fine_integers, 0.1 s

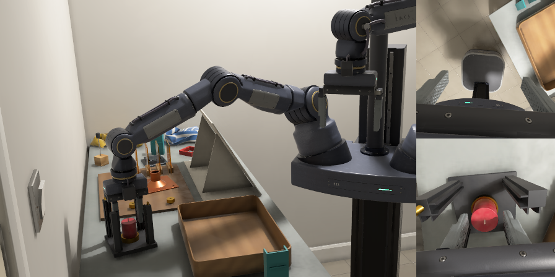R 554 -563 72, 0 -1 -100, -74 67 0, 52. L 446 2 354, 0 0 -100, 0 -100 0, 110. Base. Camera 1642 215 700, -86 -41 -30, -42 91 -6
55426,-56346,7197,12735,-28635,134,5153,44617,157,35411,-31396,-1,31,11000,0,0,0

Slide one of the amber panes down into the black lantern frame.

55353,-56382,11568,12734,-28638,157,3753,44601,170,35424,-31392,-2,5,11000,12,5,1
